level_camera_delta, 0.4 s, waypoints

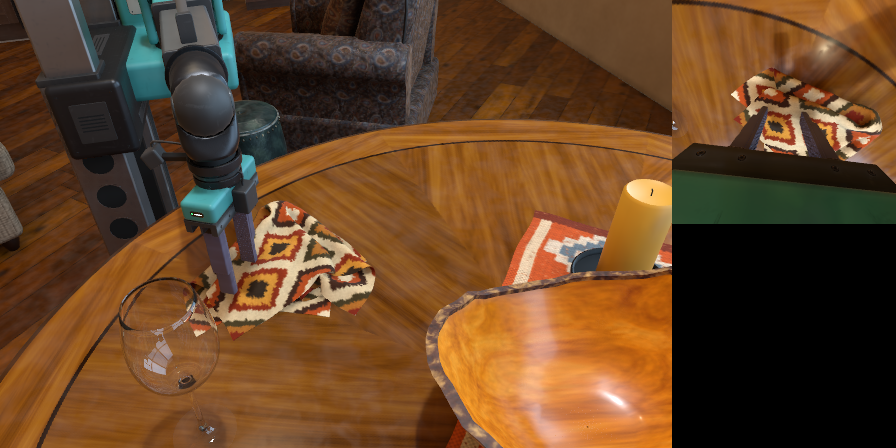R -176 544 594, -1 100 0, 29 0 96, 61. Camera 580, -3 62 79, 100 5 0

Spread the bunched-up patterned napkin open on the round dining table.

R507465486500471500481
